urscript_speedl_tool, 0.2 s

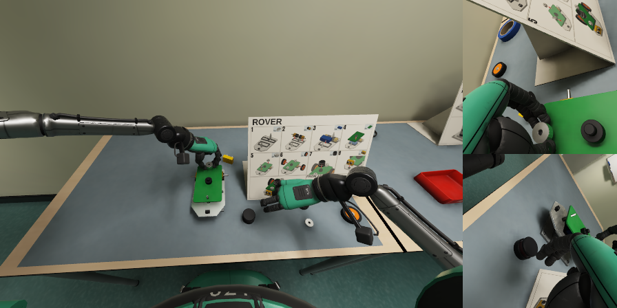R 154 458 206, -7 96 27, -99 -5 -9, 80, tips 15 -1 124, 24 94 125, 6 94 126, -10 40 66, -21 39 60. L -79 444 356, -1 100 0, -88 0 -47, 19, tips 16 -28 124, 24 -62 125, 6 -63 125, -10 -41 57, -21 -40 52. Base. Head -2 42. Camera 1341, 0 73 68, 100 0 0

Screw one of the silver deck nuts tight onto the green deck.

speedl(in_tool([0.000, 0.000, 0.000, 0.00, 0.00, 0.00]), a=5) # right
rq_move(43) # right
set_thumb([0.000, 0.000, 0.000]) # right
set_index([0.000, 0.000, 0.000]) # right
set_middle([0.000, 0.000, 0.000]) # right
set_ring([0.000, 0.000, 0.000]) # right
set_little([0.000, 0.000, 0.000]) # right
speedl(in_tool([-0.003, -0.002, -0.002, -0.02, 0.00, 1.28]), a=5) # left
rq_move(245) # left
set_thumb([-0.003, -0.006, -0.002]) # left
set_index([0.000, 0.000, 0.000]) # left
set_middle([0.000, 0.000, 0.000]) # left
set_ring([0.000, -0.009, -0.002]) # left
set_little([-0.002, -0.004, -0.005]) # left
set_base([0.000, 0.000, 0.00])
set_head([0.00, 0.00])
